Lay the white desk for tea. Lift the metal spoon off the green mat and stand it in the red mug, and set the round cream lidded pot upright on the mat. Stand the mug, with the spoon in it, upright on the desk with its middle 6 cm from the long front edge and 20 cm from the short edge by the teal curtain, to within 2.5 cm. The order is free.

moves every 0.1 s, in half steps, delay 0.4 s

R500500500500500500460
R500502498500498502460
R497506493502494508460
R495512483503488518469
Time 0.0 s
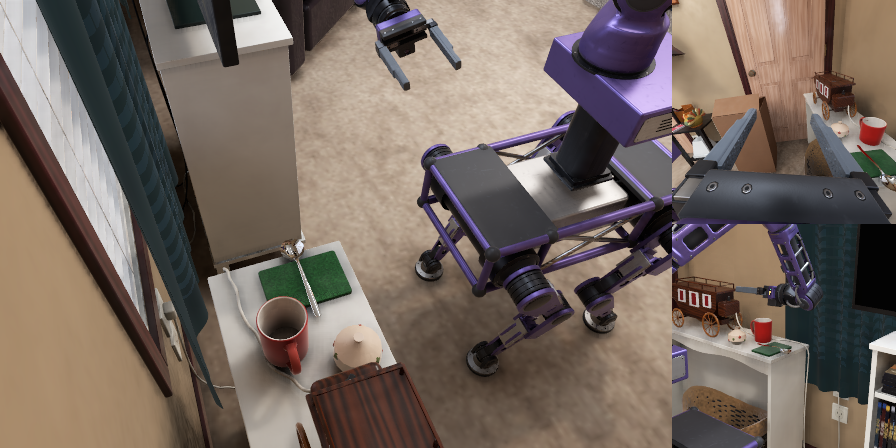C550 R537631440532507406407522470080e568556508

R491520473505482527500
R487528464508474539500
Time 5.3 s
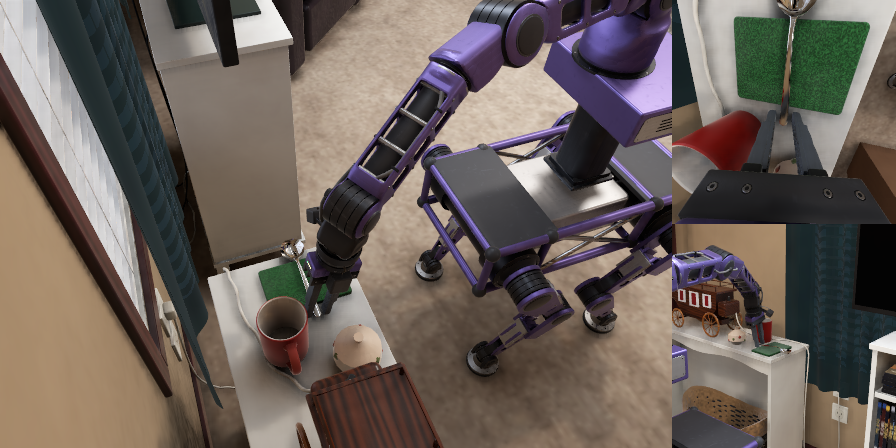C550 R488706374478597492591523533023e560609434

hold
R500484500
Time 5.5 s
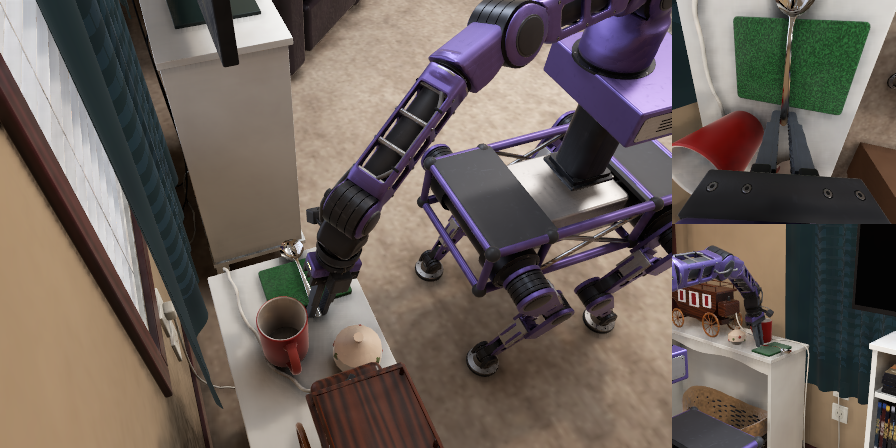C550 R488706374478597492591523533011e560609434

R500466500
R498438498496504499500
R497422496487508498500
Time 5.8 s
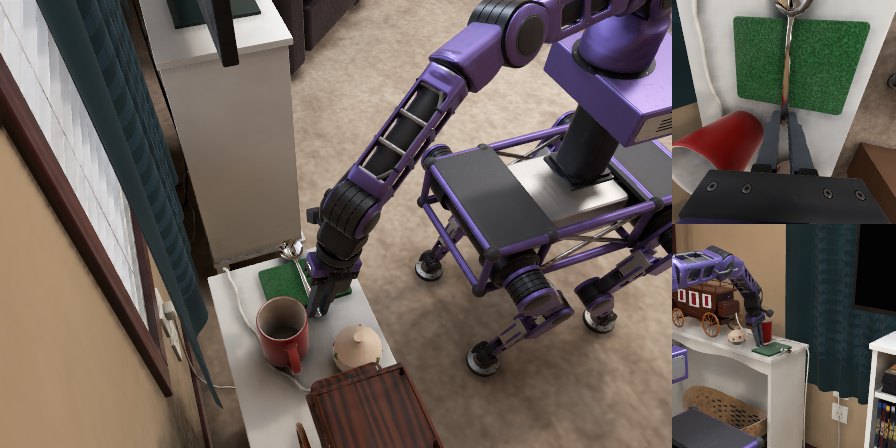C550 R488706374478597492591523533011e560609434

R497408493480514500500
R496406489473518499500
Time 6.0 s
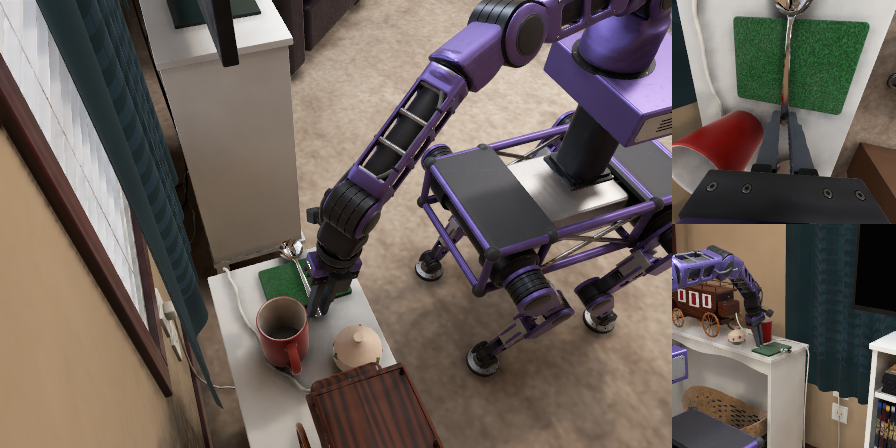C550 R488705374478597492591523533011e560608434

R493412485471520497500
R489422484471522497500
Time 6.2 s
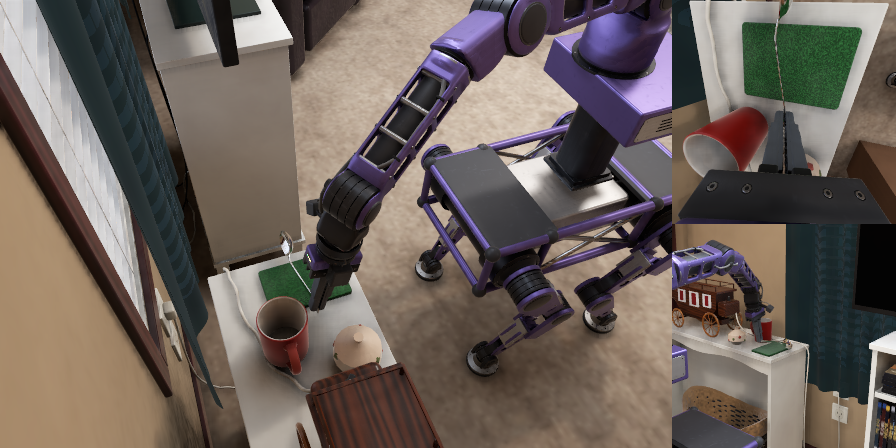C550 R488699373478597491592523532002e560603435

R485434476471522497500
R481444473471520497500
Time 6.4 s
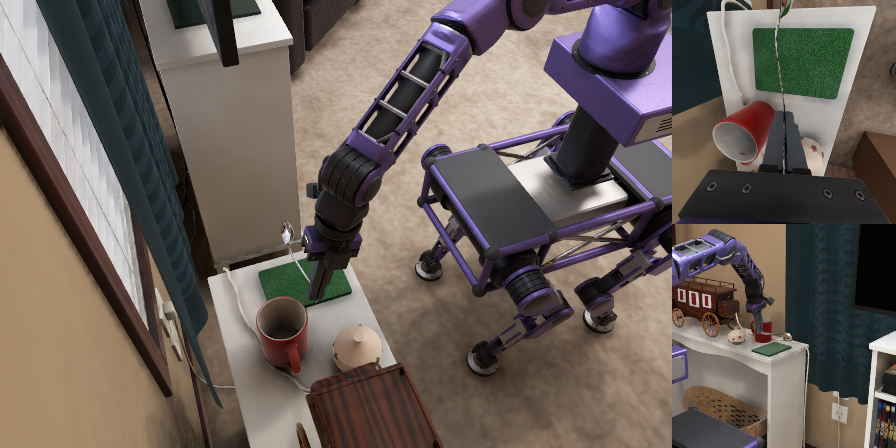C550 R488689373478596485593526526002e560594439

R475454468471520497500
R473460466469520500500
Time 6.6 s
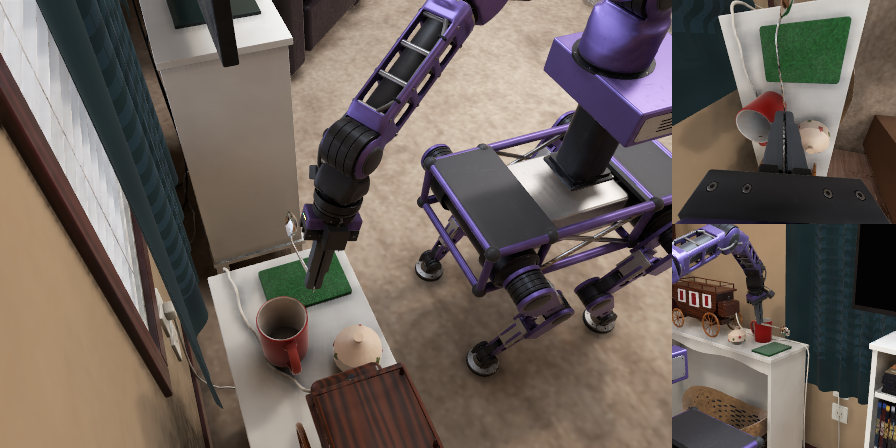C550 R487679371477594477595527516002e559586443

R473466465469520500500
R473466466471520499500
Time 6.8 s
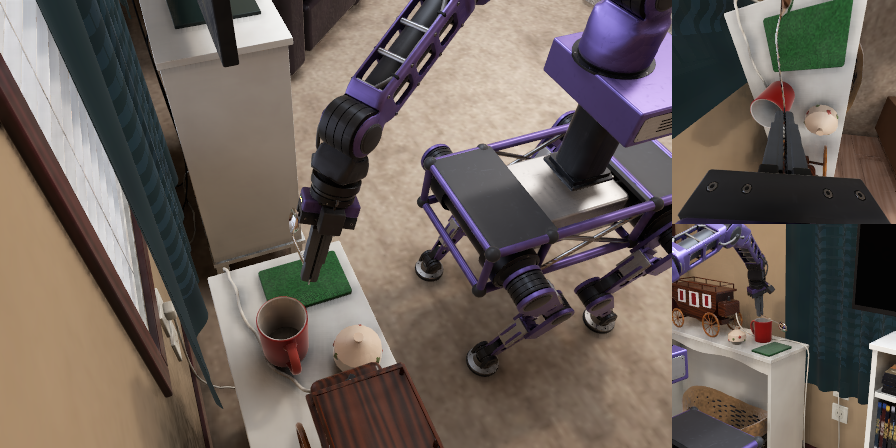C550 R486672369475592468596527504002e559582446

R471466465471522499500
R471464467469522498500
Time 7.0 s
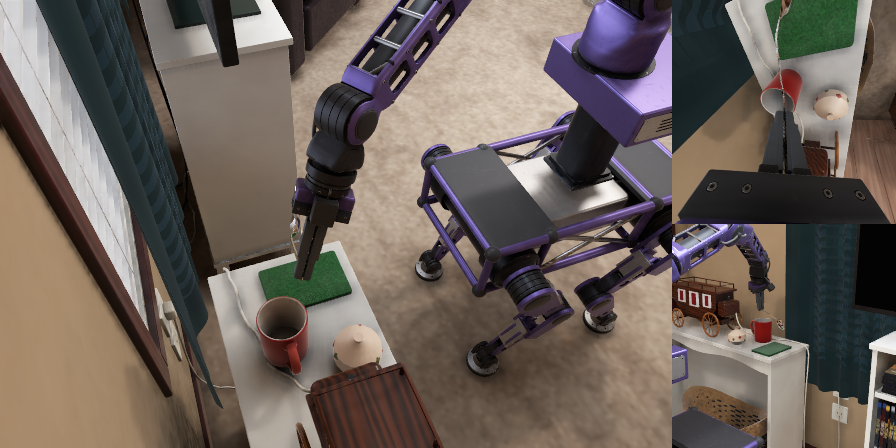C550 R483667365474588461596526494002e559581448

R471464467469520498500
R471464467471520499500
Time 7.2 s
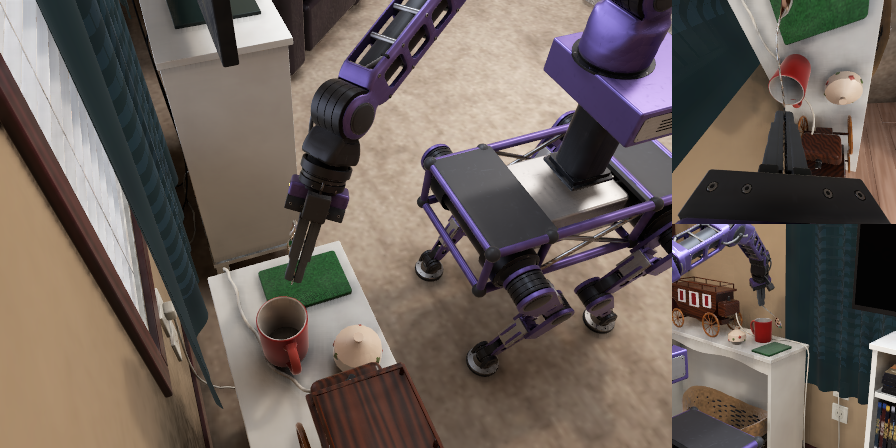C550 R480663362471583453596525484002e558581450

R473464465471522499500
R473464465471522499500
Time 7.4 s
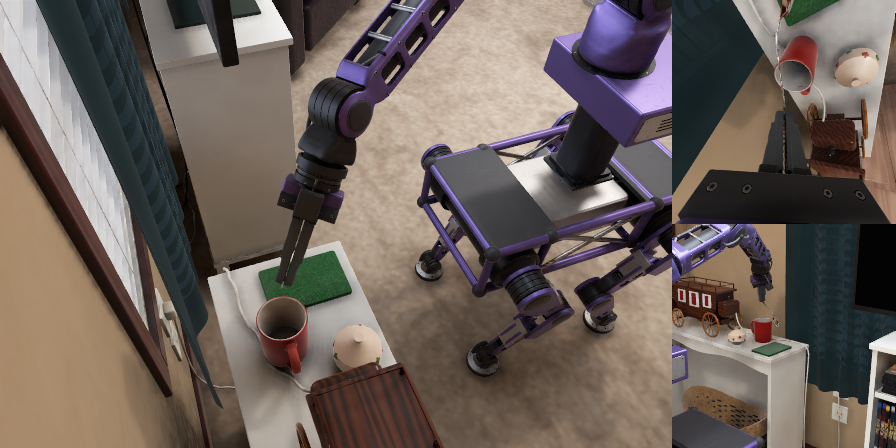C550 R477659358467578447594522474002e558582450

R472464469471520499500
R474468472473518499500
